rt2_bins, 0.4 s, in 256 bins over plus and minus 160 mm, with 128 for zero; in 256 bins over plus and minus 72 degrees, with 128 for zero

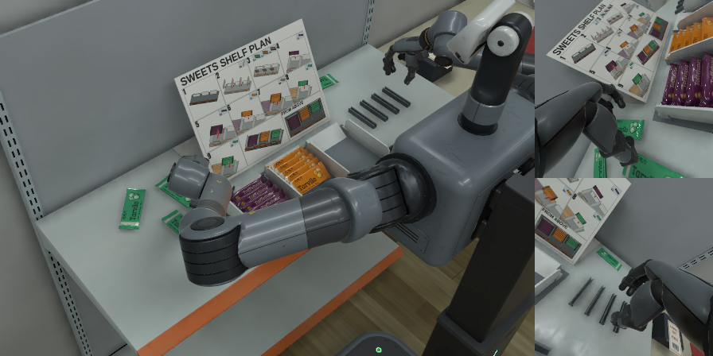R 469 -374 154, 0 0 -100, 100 0 0, 42, tips 17 17 124, 26 76 125, 6 76 125, -13 40 67. L 536 270 81, 18 -3 -98, -72 68 -15, 34, tips 17 -11 111, 27 -81 113, 6 -44 75, -13 -40 66. Base. Camera -307 838 1194, 50 -47 -73, -66 -75 3

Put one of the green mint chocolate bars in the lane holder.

0 128 128 128 128 128 128 142 128 128 128 128 128 128 128 128 128 128 128 128 156 133 127 131 135 109 163 128 128 128 128 128 128 128 128 128 128 128 128 128 128 128
